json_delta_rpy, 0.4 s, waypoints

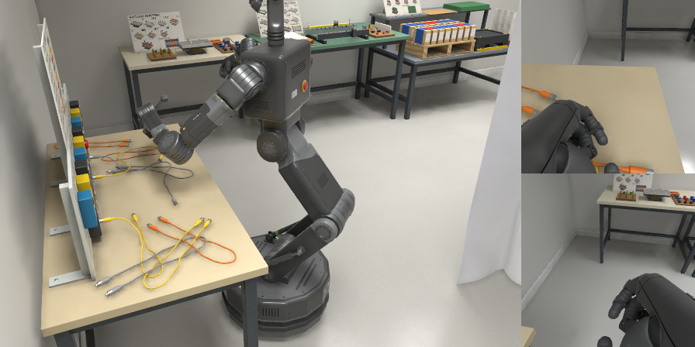R 429 -304 236, 43 36 -83, 64 -77 0, 12, tips 17 28 106, 17 66 108, 6 44 74, -10 40 66, -21 39 60. L 499 82 68, -26 -49 -83, -93 36 8, 12, tips 17 -28 107, 17 -66 108, 6 -44 74, -10 -40 66, -21 -39 60. Base. Camera -698 1547 880, 39 -78 -48, -90 -44 -2

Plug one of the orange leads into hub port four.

{"right": {"position": {"x": 0.2, "y": -0.1, "z": -0.1}, "rotation": {"roll": 0.1, "pitch": 0.0, "yaw": 0.0}, "thumb": {"thumb_x": -0.4, "thumb_y": 0.5, "thumb_z": -0.1}, "index": {"index_x": -0.1, "index_y": -0.2, "index_z": 0.0}, "middle": {"middle_x": 0.0, "middle_y": 0.2, "middle_z": -0.3}, "ring": {"ring_x": 0.0, "ring_y": 0.0, "ring_z": -0.6}, "little": {"little_x": 0.2, "little_y": -0.1, "little_z": 0.1}}, "left": {"position": {"x": -4.4, "y": -11.7, "z": -23.8}, "rotation": {"roll": -2.4, "pitch": -4.0, "yaw": -23.9}, "thumb": {"thumb_x": 0.1, "thumb_y": 0.4, "thumb_z": 0.1}, "index": {"index_x": -0.1, "index_y": 0.3, "index_z": -0.1}, "middle": {"middle_x": 0.0, "middle_y": -0.1, "middle_z": 0.2}, "ring": {"ring_x": -0.1, "ring_y": -0.6, "ring_z": -0.9}, "little": {"little_x": -0.2, "little_y": -0.4, "little_z": -0.3}}}
